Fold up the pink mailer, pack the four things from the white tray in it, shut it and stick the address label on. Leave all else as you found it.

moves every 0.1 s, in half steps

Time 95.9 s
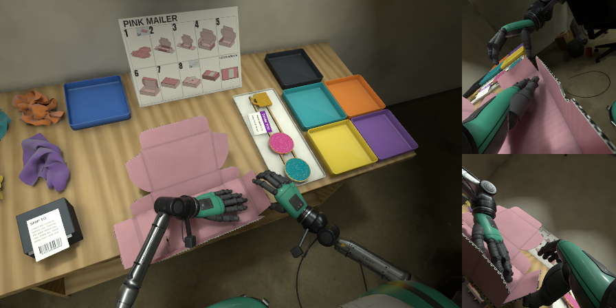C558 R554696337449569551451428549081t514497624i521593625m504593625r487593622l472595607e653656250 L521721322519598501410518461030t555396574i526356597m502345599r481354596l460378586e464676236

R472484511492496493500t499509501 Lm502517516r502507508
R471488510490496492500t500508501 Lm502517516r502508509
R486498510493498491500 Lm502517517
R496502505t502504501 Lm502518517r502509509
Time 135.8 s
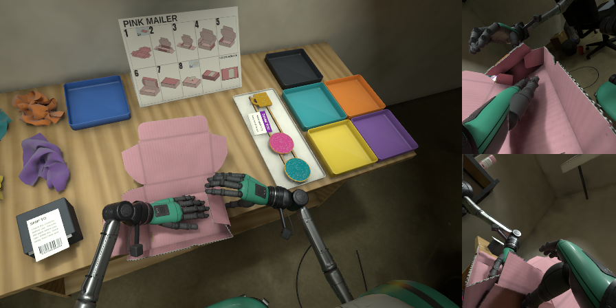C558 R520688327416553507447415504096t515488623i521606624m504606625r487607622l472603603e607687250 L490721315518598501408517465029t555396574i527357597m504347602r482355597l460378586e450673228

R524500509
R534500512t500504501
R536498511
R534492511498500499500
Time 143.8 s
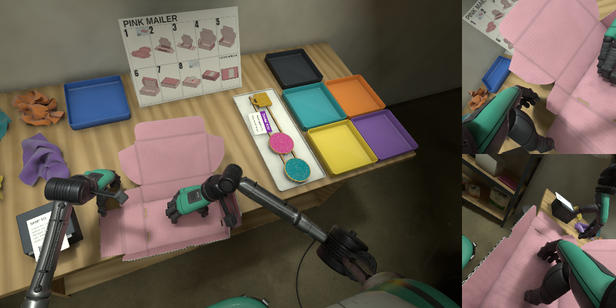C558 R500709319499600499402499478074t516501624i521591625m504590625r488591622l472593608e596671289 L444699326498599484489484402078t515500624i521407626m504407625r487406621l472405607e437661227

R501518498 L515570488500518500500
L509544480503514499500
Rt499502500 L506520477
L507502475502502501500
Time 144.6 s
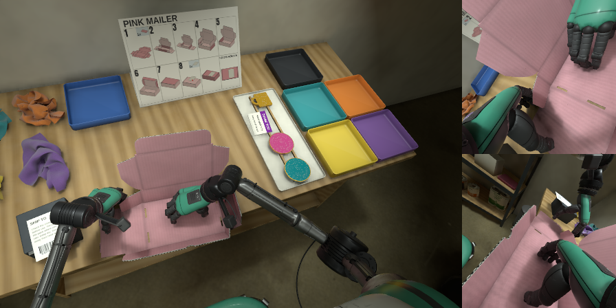C558 R500709319499600500402499479074t515501624i521591625m504591625r488591622l472593608e596671289 L447706316496599487478486403078t515500624i521406625m504407625r487406621l472405607e436664217

Rt499505501 L513492477498504499500
L514492480i500501500
L518490481500502500500
L520490486500500500500i501501500
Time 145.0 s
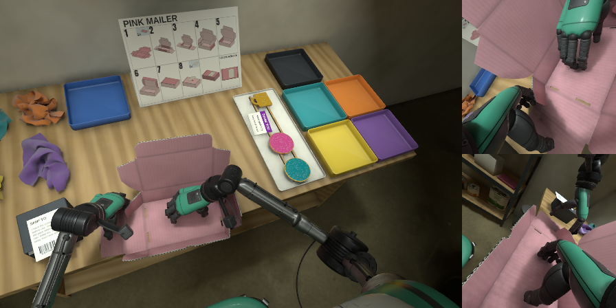C558 R500709319499600500402499479074t515502624i521591625m504591625r488591622l472593608e596671289 L451704312496599487477486404078t515500624i521407625m504407625r487406621l472405607e435664213

Rt499505500 L521490489
L515494495
Rt499506500
hold
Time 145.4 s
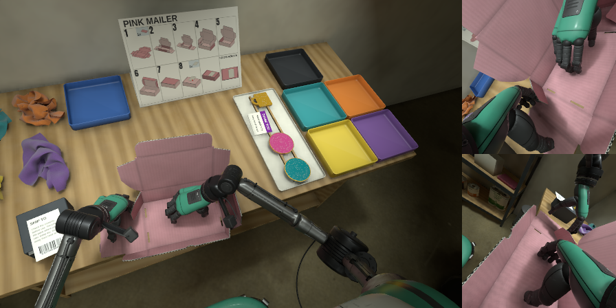C558 R500709319499600500402499479074t515502624i521591625m504591625r488591622l472593608e596672289 L453703310496599487477486404078t515500624i521407625m504407625r487406621l472405607e434664212

Rt499506501
hold
Rt499507501
hold
L499502504
hold
Rm501500501 Li500499500
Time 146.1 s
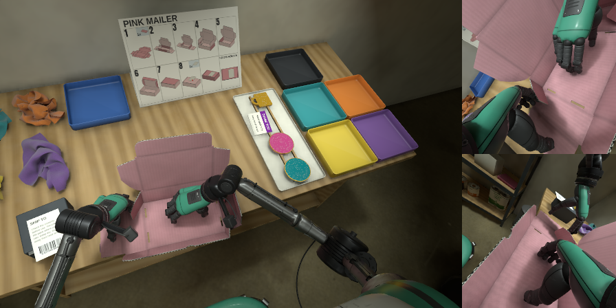C558 R500709319499600500402499479074t515502624i521591625m504591625r488591622l472593608e596671289 L453703311496599487477486404078t515500624i521407625m504407625r487406621l472405607e435664212

Rt498507500
hold
Rt498508500 L506498500498498499500
L518492502
L526486503497496501500
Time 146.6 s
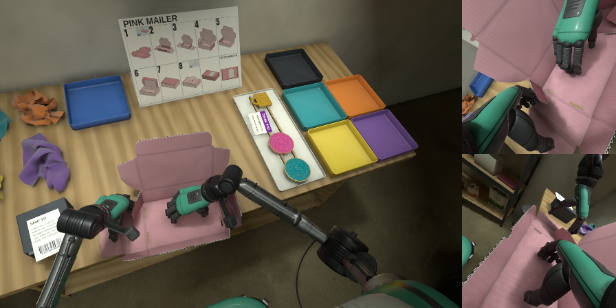C558 R500709319499600500402499479074t515502624i521591625m504591625r488591622l472593608e596672289 L455702311497599486478486403078t515500624i521407625m504407625r487406621l472405607e435664213

Rt498508501 L530486507497494501500
L528488510496492500500
L527488514496490500500
L527488514497488501500
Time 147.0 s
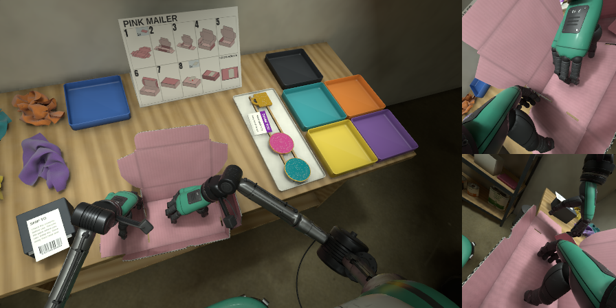C558 R500709319499600500402499479074t515502625i521591625m504591625r488591622l472593608e596671289 L460700312497599483484483403078t515500624i521407625m504407625r487406621l472405607e437665217

Rt498508500m500499501 L529490515500486500500
L527492519500484500500
Rt498509500 L527496520500484500500i500500501
L526500522500484500500
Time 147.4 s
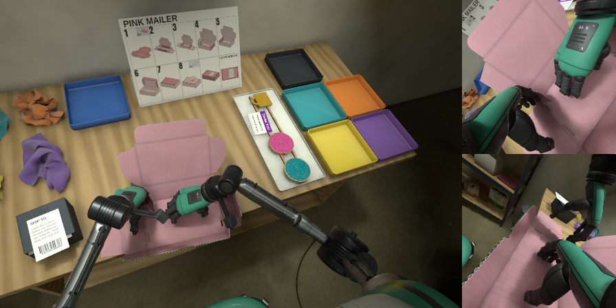C558 R500709319499600500402499479074t515502624i521591625m504591625r488591622l472593608e596672289 L466698315499598483495483402078t515500624i521407626m504407625r487406621l472405607e440667222

L525502524500482500500
Rm501499501 L523506524500482500500
L519508524500486500500i501499499
L514508520500490500500
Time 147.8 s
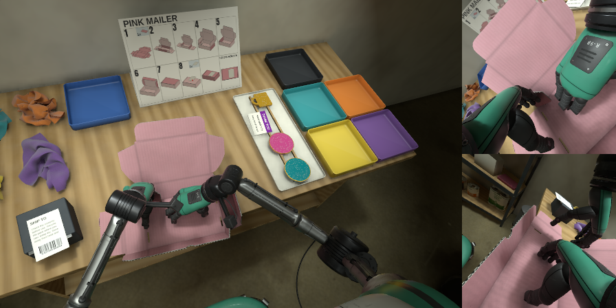C558 R500709319499600500402499479074t515502624i521591625m504591626r488591622l472593608e596672289 L471699320501599483506483402077t515500624i521408626m504407625r487406621l472405607e444669227

hold
hold
hold
Rt498510501 Li500498499
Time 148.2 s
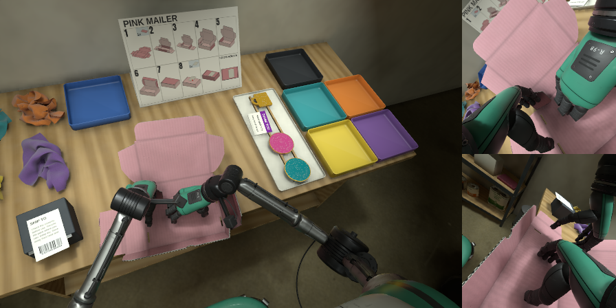C558 R500709319498600500402499479074t515502624i521591625m504591626r488591622l472593608e596672289 L472699321501599483509483402077t515500624i521407625m504407625r487406621l472405607e445669228

Rm501498501
Rm501498500 L497504503
Li500498500
Rt499505500i500499500m500499500
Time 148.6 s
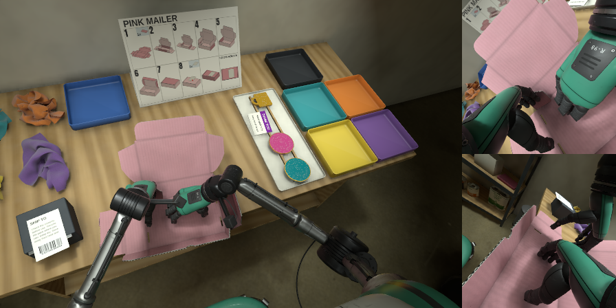C558 R500709319499600500402499479073t515503625i521591625m504591625r488591622l472593608e596671289 L472699321501599483509483402078t515500624i521406625m504407625r487406621l472405607e445669228

Rt500508500i500496500m500498500
Rt500511500i500495500
Rt500510500m500497500 L496498499t500496500i500504500m500503500r500504500l501501500
Rt500508500i500499500m500498500 L482488479503502499500t500491500i500510500m500508500r500509500l501506502
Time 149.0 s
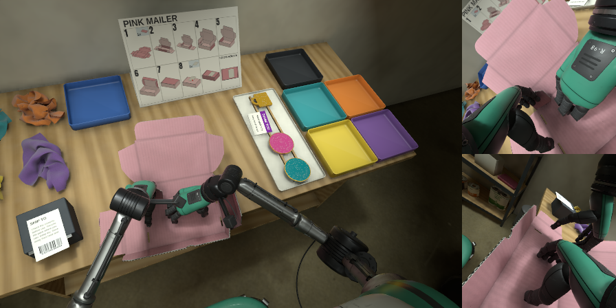C558 R500709319499600500402499479072t515502624i521587625m504591625r488591622l472593608e596671289 L472699321501599483509483402077t515499624i521407625m504407625r487407621l472406607e445669228

Rt500506500i500501500 L467476458504504500500t500487500i500514500m500512500r500513500l500510502
Rt500505500m500499500 L458472446508502501500t500488500i500513500m500512500r500513500l500514501
Rt500504500 L458472446512498502500t500490500i500506500m500510500r500506500l500511500
Ri500502500 L459478449518490502500t500497500i500505500m500505500r500505500l500504500
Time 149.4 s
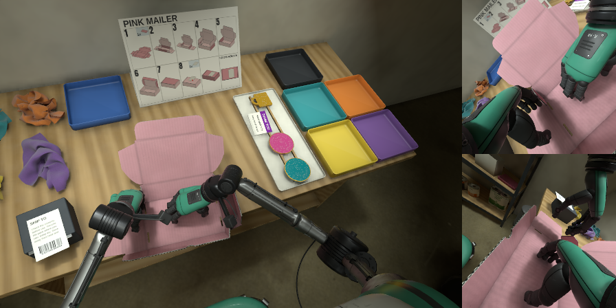C558 R500709319499600500402499478072t515502624i521587625m504591625r488591622l472593608e596671289 L464694311500599489508489401048t515485624i521422625m504422625r487421621l473421609e438667216

Rt500503501 L461486449523482502500t500498500m500503500r500503500l500502500
L474494443525480503500i500501500l500501500
L487500436526480505500t500491499i500505500m500503499
Rt500502500 L503508429526482505500t500499500i500500501m500501500
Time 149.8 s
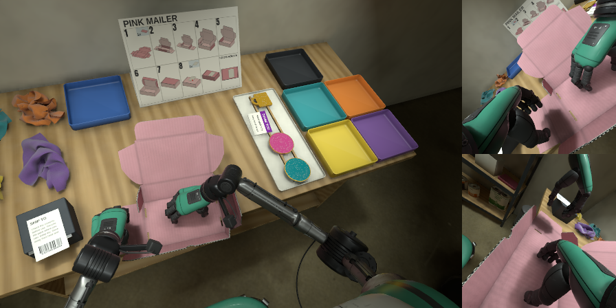C558 R500709319499600500402499478072t515502624i521587625m504591625r488591622l472593608e596671289 L459692300498600507521507402041t515481624i521425625m504425625r487424621l473422609e435664195

Ri500503500 L512516428526484505500t500493499i500504500m500502500
L511536447521484506500t500503500i500498500m500499500
L505556470515484506500i500499500m500499500e533508444
L498570499509488503500
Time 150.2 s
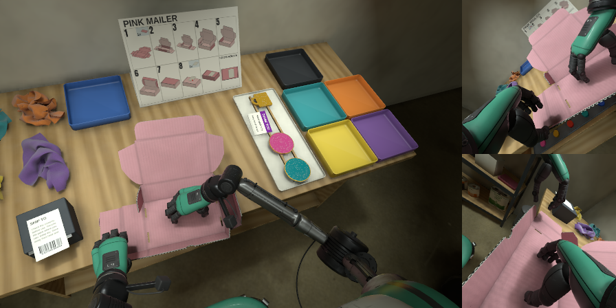C558 R500709319499600500402499478072t515502624i521588625m504591625r488591622l472593608e596671289 L461698289492597522531524408039t515480624i521426625m504425625r487424621l473422609e439662177

L494568517506492502500
L491544529
L490518533
L489500534
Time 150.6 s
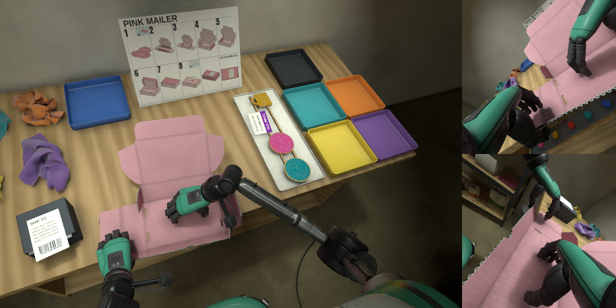C558 R500709319499600500402499478072t515502624i521588625m504591625r488591622l472593608e596671289 L459707294491596525534526410041t515481624i521425626m504425625r487424621l473423609e444668178

L492496533
L495494532
L498492533500502500500t500499501
L503492533
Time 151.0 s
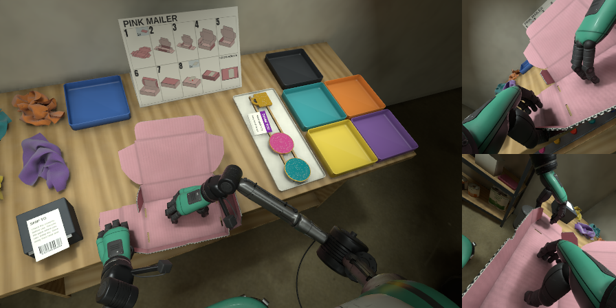C558 R500709319499600500402499478072t515502624i521588625m504591625r488591622l472593608e596671289 L458706300491597524534526409043t515483624i521425626m504425625r487424621l473423609e444670185

L507490532502504501500
L510488529506504502500
L514488525508504503500t501498500
L520486520509504503500t501497499
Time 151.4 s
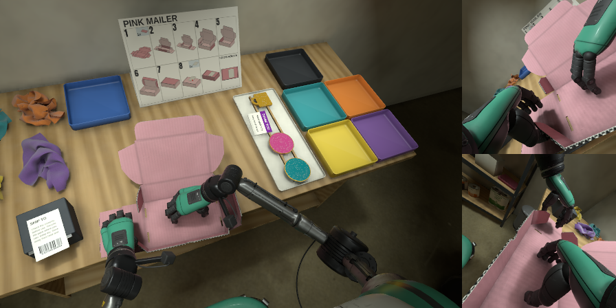C558 R500709319499600500402499478072t515502624i521588625m504591625r488591622l472593608e596671289 L460703306490596527531529409042t515483625i521425626m504425625r487424621l473422609e445673189

L524484517510504502500
L527484512510504502500
L529488509508504503500
L530490505508502503500
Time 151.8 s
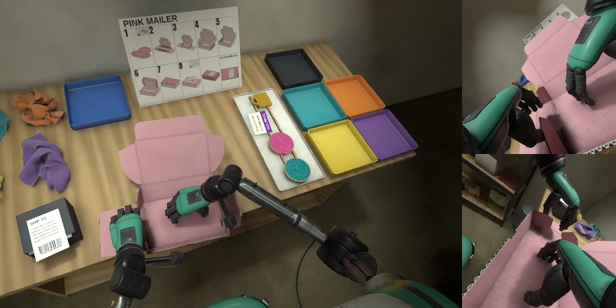C558 R500709319499600500402499478072t515502624i521588625m504591625r488591622l472593608e596671289 L466700308489593534528536411040t515480624i521425626m504425625r487424621l473423609e448675190

L529488502508502503500
L530490498506500500500t501501500
L529494496506500502500
L530498494
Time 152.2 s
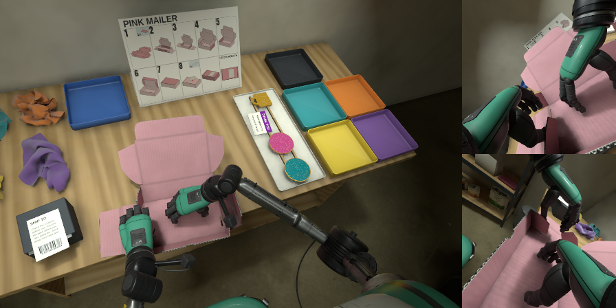C558 R500709319499600500402499478072t515502624i521588625m504591625r488591622l472593608e596671289 L471698308488591539527540412040t515480624i521425626m504425625r487424621l473422609e451677189

L532500493t501501501e513506499
L531504490
L527506491
L515506493t501501500
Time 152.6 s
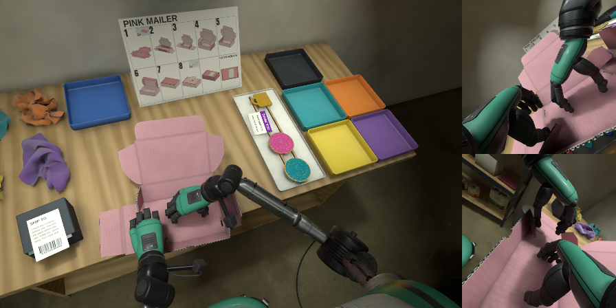C558 R500709319499600500402499478072t515502624i521588625m504591625r488591622l472593608e596671289 L478698306488591539526541413041t515481625i521425626m504425625r487424621l473423609e454678189

hold
hold
L499502502t500501500
L496498505t500504500i500498500m500498500r500498500l500498500
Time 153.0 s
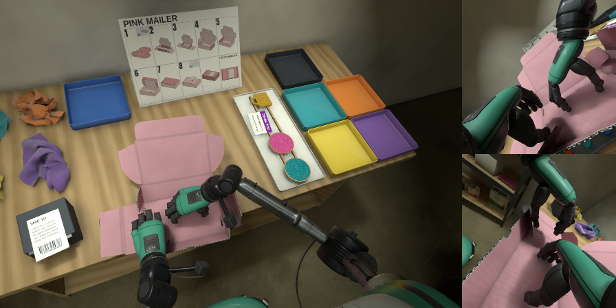C558 R500709319499600500402499478072t515502624i521588625m504591625r488591622l472593608e596671289 L478699306488591539526541413041t515481625i521425626m504425625r487424621l473423609e455679188

L478484513498500499500t500510500i500492500m500492500r500493500l500493500
L458468521494500498500t500517499i500487500m500487500r500487500l501490500
L451460524492498497500t500523498i500484500m500484500r500484500l501488499
L459460525489496496500t500520499i500483500m500483500r500483500l500485495
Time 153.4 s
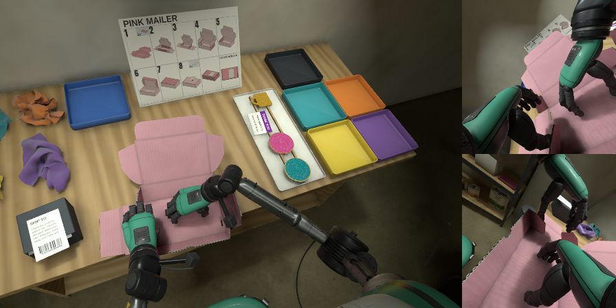C558 R500709319499600500402499478072t515502624i521588625m504591625r488591622l472593608e596671289 L472693309489592536527538412071t515498624i521412626m504412625r487411622l473411609e451677193

L475466523481492493500t500515499i500484499m500483500r500484500l499486494
L491472520476490491500i500489498m500487500r500491500l500492496
L500478517472488490500i500494499r500493500l499493497
L501480515474488490500l499494497
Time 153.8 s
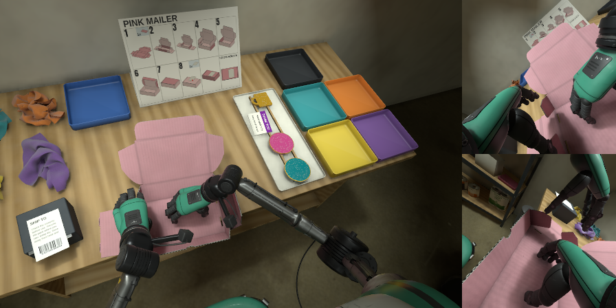C558 R500709319499600500402499478072t515502624i521588625m504591625r488591622l472593608e596671289 L469688312492597521535522409096t515512623i521396625m504394625r487396622l473400604e450678206

L500486511481492493500
hold
hold
hold
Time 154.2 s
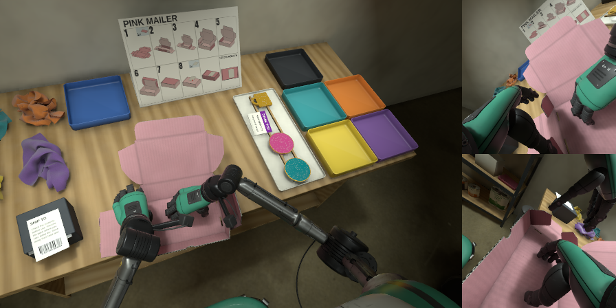C558 R500709319499600500402499478072t515502624i521588625m504591625r488591622l472593608e596671289 L469686313495599513539514409096t515513623i521394624m504394625r487393622l472395602e452678212

Lt500508497i501490496m500490498r499489496l498496498
Lt501516493
Lt502515493i501491496m500491498r499489496
Lt502511494i501494497m500494499r499495497l499497498
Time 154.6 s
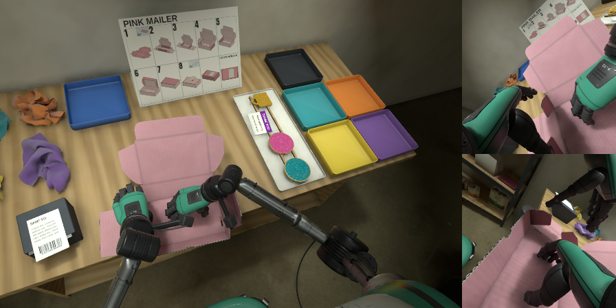C558 R500709319499600500402499478072t515502624i521588625m504591625r488591622l472593608e596671289 L469686313495599513538514409096t516525618i522384620m504384624r486382618l470393601e452678212

Ll499497498
Lt500503498r500499499l499497498
Li500499499l499497498
hold
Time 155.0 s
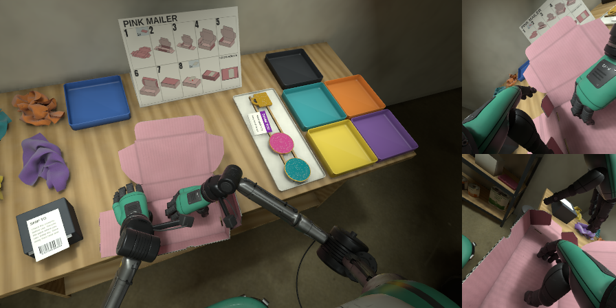C558 R500709319499600500402499478072t515502624i521588625m504591625r488591622l472593608e596671289 L469686313495599513538514409096t517531614i523381618m504380623r486379616l469390598e452678212

hold
Li501496498m500489495r498490494l498497498
hold
Lm500489495r499491494l498497498
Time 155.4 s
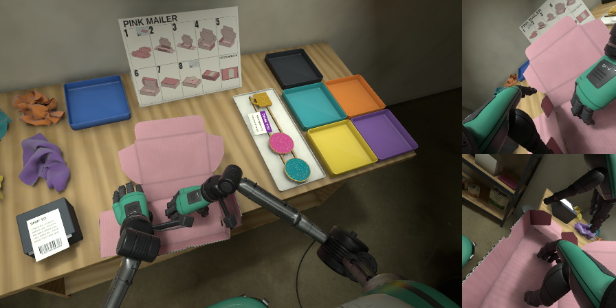C558 R500709319499600500402499478072t515502624i521588625m504591625r488591622l472593608e596671289 L469686313495599513538514409096t517531614i523380618m504371619r485371612l468387597e452678212

Li500496497m500493496r500495497l498497498
Li500496497m500495497r500497498l499497497
Li500496497m500496498l499497497
Lm500497499
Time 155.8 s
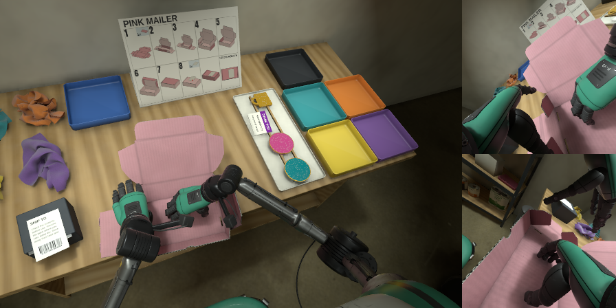C558 R500709319499600500402499478072t515502624i521588625m504591625r488591622l472593608e596671289 L469686313495599513538514409096t517531614i523379617m504362615r484367608l466385594e452678212

hold
Ll499497497
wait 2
L501510503492504497500l499497497
L502520505485506494500
L504526506479508492500
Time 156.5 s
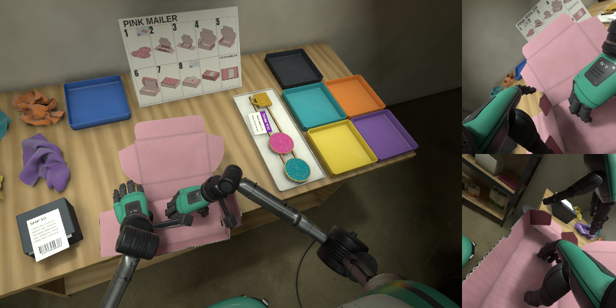C558 R500709319499600500402499478072t515502624i521588625m504591625r488591622l472593608e596671289 L470688313497600508537509407096t517531614i523379617m504362615r484366608l465382592e452678214

L504526506481508493500l499498498
L502526505485506494500
L501526503491502497500
L501526496
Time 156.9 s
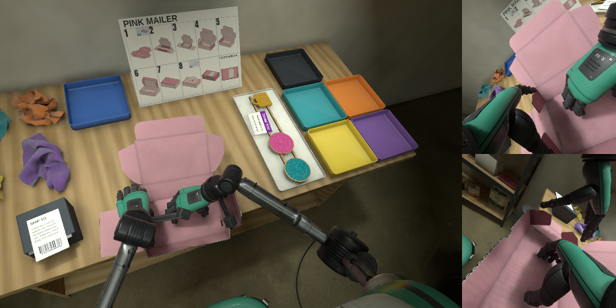C558 R500709319499600500402499478072t515502624i521588625m504591625r488591622l472593608e596671289 L471693313501600498533497406096t517531614i523379617m504362615r484366608l465381590e453677217

L500524494498500499500
L500514496
L500506500
hold
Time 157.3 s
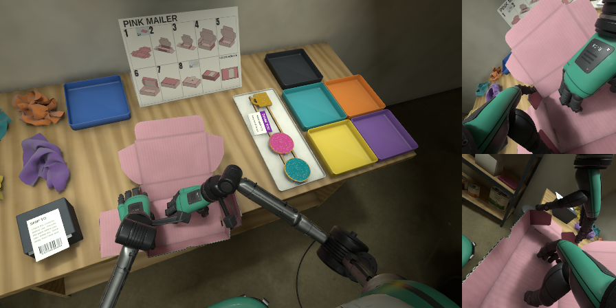C558 R500709319499600500402499478072t515502624i521588625m504591625r488591622l472593608e596671289 L471696312501600497533497406096t517531614i523379617m504362615r484366608l464381590e453678215

hold
L500500494
L503500486
L504502482
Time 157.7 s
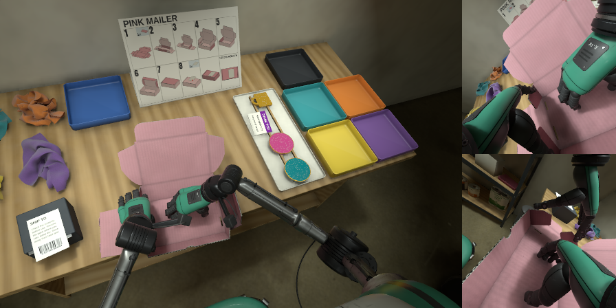C558 R500709319499600500402499478072t515502624i521588625m504591625r488591622l472593608e596671289 L472696310501600497533497406096t517531614i523379617m504361614r484366608l464381590e453678214

L504504482502500501500m501501500e490500481
L504506482m501502501
L504506482502500501500i501496497m501503501
L504508482504500501500m500504502
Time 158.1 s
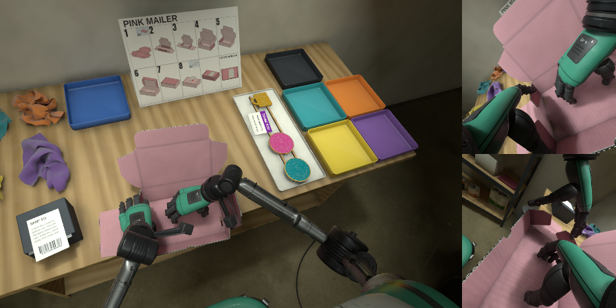C558 R500709319499600500402499478072t515502624i521588625m504591625r488591622l472593608e596672289 L473697306500600499533499406096t517531614i524379617m505362614r484366608l464381590e451678210

L504512484508500503500m500504503
L504514484509500503500m499503503
L503516486509500503500m499503503
L502518488509500503500m499502503
